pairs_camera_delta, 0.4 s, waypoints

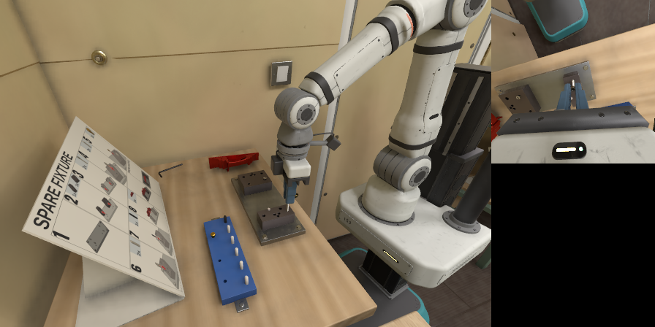R 107 81 587, 3 85 52, 13 52 -85, 9. Camera 473, -2 -85 -53

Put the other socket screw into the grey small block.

position x=+0 y=+3 z=+1 rotation rx=+0.0 ry=-0.1 rz=+0.0 grip=-9
